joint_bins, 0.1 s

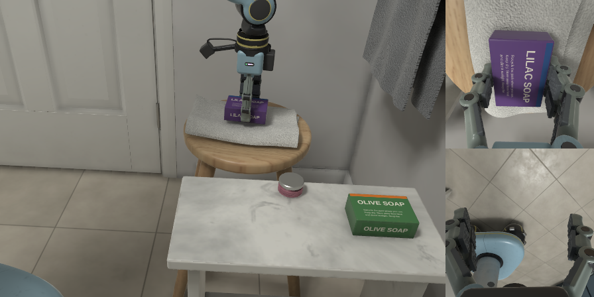R joints 52 0 39 0 -87 0, 628 -243 677, -1 0 -100, 0 -100 0, 104. L joints -18 51 38 85 -46 -19, 82 716 501, 0 0 -100, -62 78 0, 58. Torso joints 359. Camera 645 97 955, -60 58 -56, 68 73 4

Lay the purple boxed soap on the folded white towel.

128 128 128 128 128 128 255 133 126 121 127 127 123 129 128
